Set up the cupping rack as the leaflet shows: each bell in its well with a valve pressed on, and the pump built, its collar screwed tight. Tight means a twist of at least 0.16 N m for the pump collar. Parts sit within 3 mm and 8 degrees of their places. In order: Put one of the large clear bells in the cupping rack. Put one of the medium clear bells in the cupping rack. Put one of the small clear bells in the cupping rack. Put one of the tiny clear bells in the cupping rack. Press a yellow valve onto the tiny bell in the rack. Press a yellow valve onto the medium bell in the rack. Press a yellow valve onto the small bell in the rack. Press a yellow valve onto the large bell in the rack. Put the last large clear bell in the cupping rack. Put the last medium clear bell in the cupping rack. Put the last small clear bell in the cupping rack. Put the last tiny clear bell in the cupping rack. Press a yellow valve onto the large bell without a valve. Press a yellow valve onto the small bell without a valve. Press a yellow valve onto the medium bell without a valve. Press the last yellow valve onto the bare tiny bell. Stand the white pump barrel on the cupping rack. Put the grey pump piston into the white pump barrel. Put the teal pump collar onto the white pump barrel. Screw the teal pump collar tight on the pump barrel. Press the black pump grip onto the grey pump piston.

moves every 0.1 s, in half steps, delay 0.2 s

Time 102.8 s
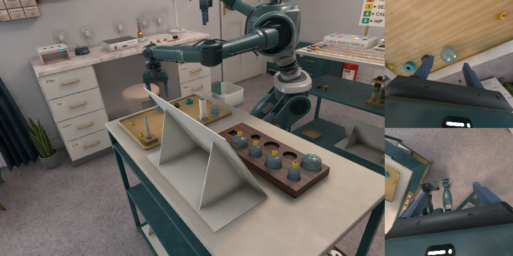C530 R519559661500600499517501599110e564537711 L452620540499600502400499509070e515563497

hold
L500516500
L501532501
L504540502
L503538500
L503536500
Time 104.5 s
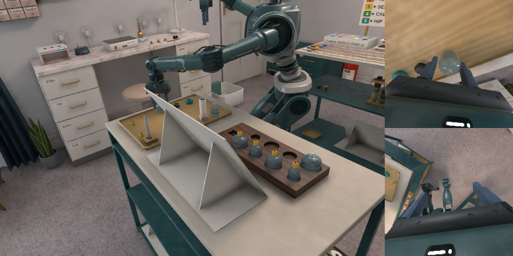C530 R519559661500600499517501599110e564537711 L453632540498600502400498509049e515568497

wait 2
L500468497e500476494
L505436493e503464486
L521418481
L537420466500502500500
L555432447500504500500
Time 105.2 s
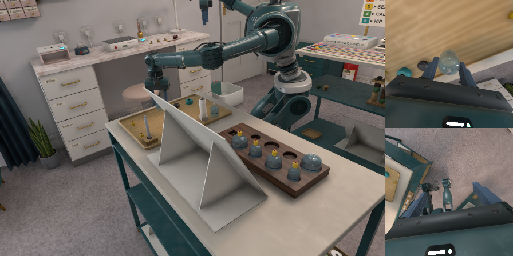C530 R519559661500600499517501599110e564537711 L454623539498600502400498509049e517562494

L571450435499506499500
L578470428500506497500
L581484426501506499500
L580494424501508499500
L577498424499508499500
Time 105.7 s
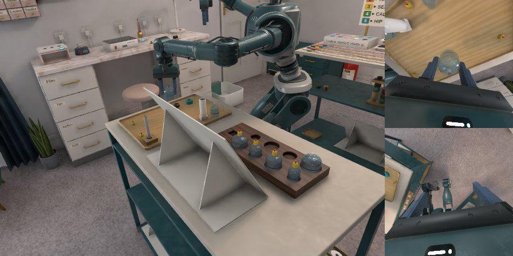C530 R519559661500600499517501599110e564537711 L471608522497600502401497513049e534558474

L577500424499508499500
L580502424500508497500
L584502426500508497500
L585504427500508500500
L584502426500508500500
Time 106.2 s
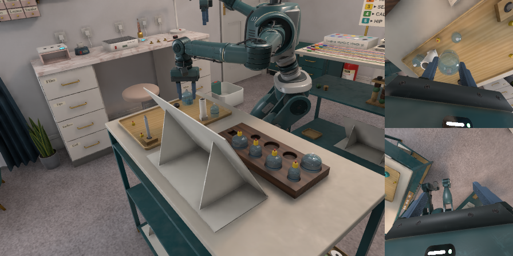C530 R519559661500600499517501599110e564537711 L495608500498600502402498521049e560558460

L581498423499506499500
L578498423500506497500e602502493
L578500423501508499500e600504500
L577500424500508500500e600502509
L575500425499508499500e591500514
